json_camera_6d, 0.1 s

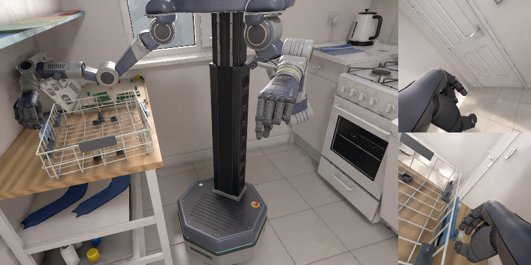R -618 -29 943, 15 95 27, 20 24 -95, 20, tips 15 29 124, 21 65 126, 4 64 125, -12 59 121, -27 61 109. L 147 1 559, -16 98 14, 49 -5 87, 24, tips 15 -20 124, 15 -74 126, 6 -43 74, -10 -40 66, -21 -39 59. Base. Camera 1328, -6 -86 -50
{"right": {"position": [-0.618, -0.029, 0.943], "rotation": [0.969, -0.197, 0.151, 0.198, 0.241, -0.950], "gripper": 0.020, "thumb": [0.015, 0.029, 0.124], "index": [0.021, 0.065, 0.126], "middle": [0.004, 0.064, 0.125], "ring": [-0.012, 0.059, 0.121], "little": [-0.027, 0.061, 0.109]}, "left": {"position": [0.147, 0.001, 0.559], "rotation": [-0.856, -0.214, 0.471, 0.490, -0.046, 0.870], "gripper": 0.024, "thumb": [0.015, -0.020, 0.124], "index": [0.015, -0.074, 0.126], "middle": [0.006, -0.043, 0.074], "ring": [-0.010, -0.040, 0.066], "little": [-0.021, -0.039, 0.059]}, "base": [0.000, 0.000, 0.000]}

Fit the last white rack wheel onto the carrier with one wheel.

{"right": {"position": [-0.619, -0.030, 0.942], "rotation": [0.969, -0.196, 0.151, 0.197, 0.241, -0.950], "gripper": 0.004, "thumb": [0.016, 0.033, 0.123], "index": [0.020, 0.062, 0.125], "middle": [0.004, 0.064, 0.125], "ring": [-0.012, 0.059, 0.121], "little": [-0.027, 0.061, 0.109]}, "left": {"position": [0.147, 0.001, 0.559], "rotation": [-0.856, -0.214, 0.471, 0.490, -0.047, 0.870], "gripper": 0.023, "thumb": [0.015, -0.020, 0.125], "index": [0.015, -0.074, 0.126], "middle": [0.006, -0.044, 0.074], "ring": [-0.010, -0.040, 0.066], "little": [-0.021, -0.039, 0.059]}, "base": [0.000, 0.000, 0.000]}
